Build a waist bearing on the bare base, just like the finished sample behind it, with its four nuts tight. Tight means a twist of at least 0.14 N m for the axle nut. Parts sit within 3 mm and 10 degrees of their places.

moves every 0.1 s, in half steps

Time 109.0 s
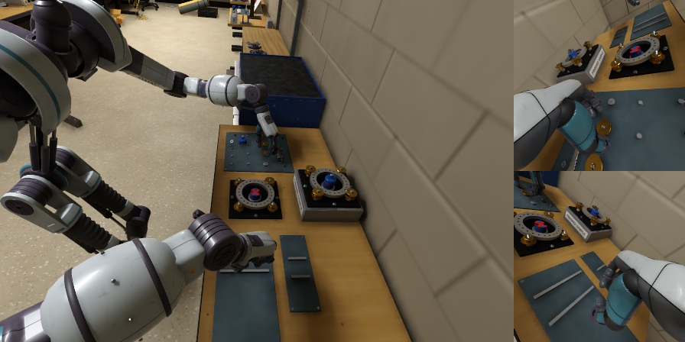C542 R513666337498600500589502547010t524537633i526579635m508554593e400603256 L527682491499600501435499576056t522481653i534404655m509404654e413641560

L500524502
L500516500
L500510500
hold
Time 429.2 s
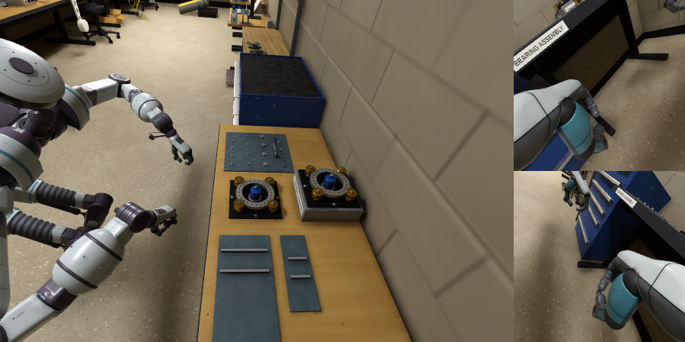C542 R425736410501600500554499584000t524543633i527570635m509555581e351701294 L418741526501600500407501537009t524463633i527421635m508446593e311675615

R500458498e494462506 L500460500e494470496
R500462500e494462506 L500462500e494472494
R500460500e494460506 L500460500e494470494
R500458500e494458506 L500458500e494468494
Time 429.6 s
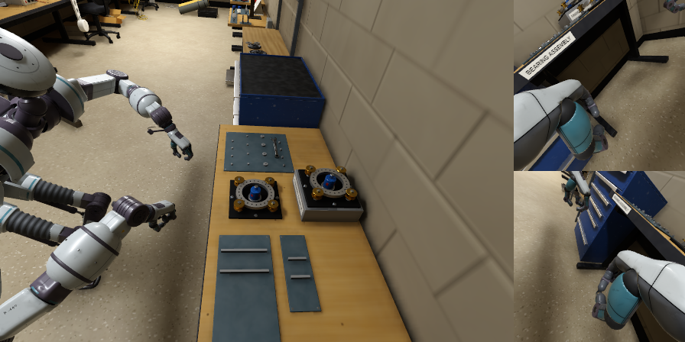C542 R425728410501600500554499584000t524543633i527570635m509555581e350693295 L419732526501600500407501537009t524463633i527421635m508446593e310669614

R500454500e496458506 L500456500e496466496
R500458500e496460506 L500458500e496468496
R500460500e496460506 L500458500e496470496
R500460500e496460506 L500460500e496470496
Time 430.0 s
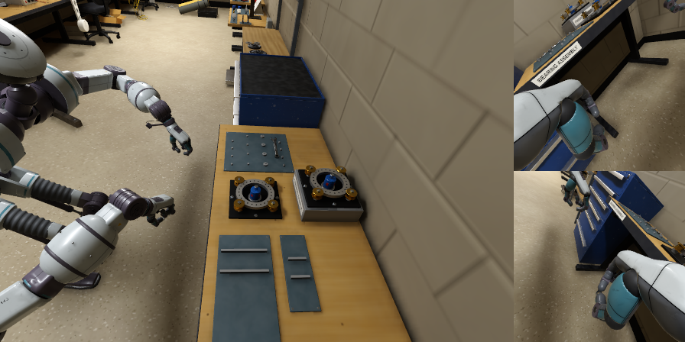C542 R425719410501600500554499584000t524543633i527570635m509555581e349685296 L418723526501600500407501537009t524463633i527421635m508446593e309662613

R500458500e496460506 L500458500e496468496
R502458500e496460506 L500458500e496468496
R502458500e496460504 L500458500e496466496
R500460500e498460504 L500460500e498468496
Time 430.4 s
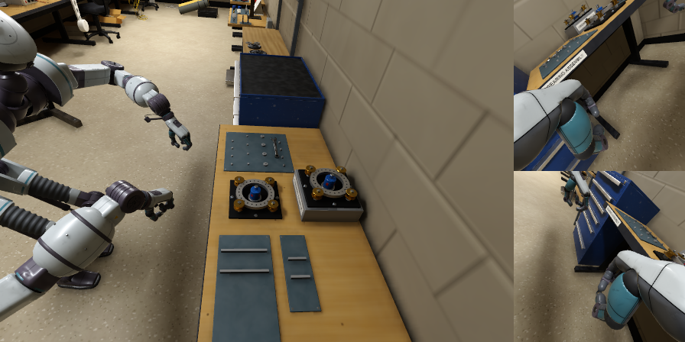C542 R426710410501600500554499584000t524543633i527570635m509555581e348676297 L418715526501600500407501537009t524463633i527421635m508446593e308655612

R500460500e498462504 L500460500e498468496
R500460500e498462504 L500460500e498468496
R500458500e498462504 L502458500e498468496
R500458500e498462504 L502458500e498468496
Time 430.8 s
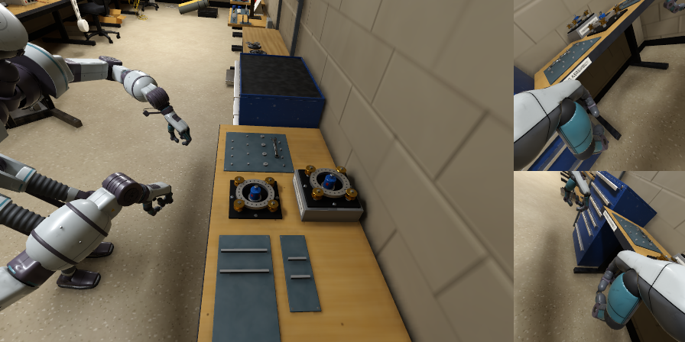C542 R426702410501600500554499584000t524543633i527570635m509555581e347668297 L419706526501600500407501537009t524463633i527421635m508446593e307649612

R502458500e498462504 L500460500e498466496
R500456500e500460504 L500458500e498464498
R500458500e500462504 L500458500e498466498
R500460500e500462504 L500458500e498468498
